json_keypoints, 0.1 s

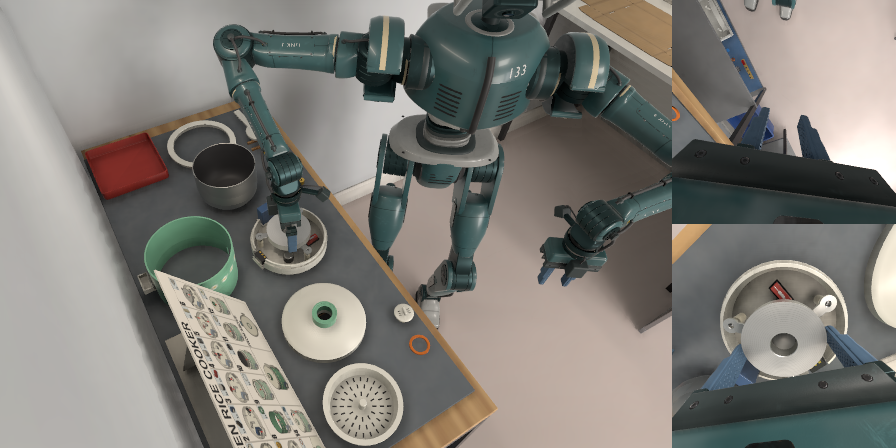R 293 -399 75, 0 1 -100, 96 29 0, 107. L 416 202 143, 0 0 -100, 0 100 0, 40. Base. Camera 1009 -274 1046, -61 -1 -79, -7 100 5
{"right": {"points": [292.7, -399.6, 195.1, 231.6, -417.0, 75.0, 353.7, -380.4, 75.2]}, "left": {"points": [415.5, 202.2, 262.6, 415.7, 232.4, 142.6, 415.8, 172.1, 142.6]}, "base": [0.0, 0.0, 0.000]}

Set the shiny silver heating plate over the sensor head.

{"right": {"points": [292.7, -399.6, 190.1, 236.3, -415.6, 70.0, 349.0, -381.8, 70.2]}, "left": {"points": [415.0, 202.3, 262.6, 415.5, 232.5, 142.6, 415.6, 172.1, 142.6]}}
